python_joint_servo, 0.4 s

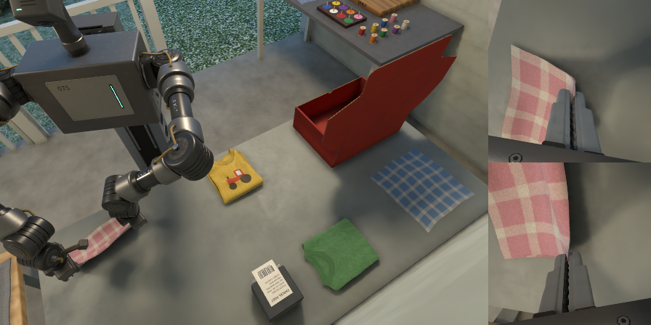R joints 98 4 -128 74 -64 23 32, 561 -137 834, -13 -10 -99, 77 61 -17, 2. L joints 92 13 -114 104 -56 10 129, 416 50 833, -24 -19 -95, 74 60 -31, 3. Torso joints 713. Base. Camera 891 436 1777, -58 3 -82, 12 99 -5
right.servo_j([1.706, 0.065, -2.237, 1.292, -1.112, 0.393, 0.554])
right.gripper.move(0.002)
left.servo_j([1.606, 0.232, -1.982, 1.823, -0.975, 0.178, 2.257])
left.gripper.move(0.003)
torso.move(0.713)
base.move(0.000, 0.000, 0.000)

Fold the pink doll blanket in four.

right.servo_j([1.602, -0.082, -2.288, 0.956, -1.187, 0.511, 0.393])
right.gripper.move(0.001)
left.servo_j([1.549, 0.279, -2.017, 1.671, -0.928, 0.294, 2.077])
left.gripper.move(0.000)
torso.move(0.714)
base.move(0.000, 0.000, -0.001)
